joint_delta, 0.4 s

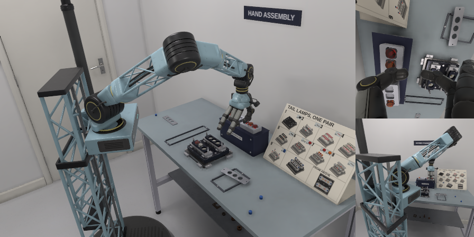R joints 36 57 65 104 -58 63 -163, 702 83 174, -3 -1 -100, -82 -57 3, 28, tips 0 -27 158, 30 119 162, 0 24 160, -30 124 157. Torso joints 603. Base. Camera 405 -1268 936, -1 89 -46, 99 -4 -10

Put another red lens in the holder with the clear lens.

R460538493391498545436501t500500500i500502498m500500500r500500500 B500500500
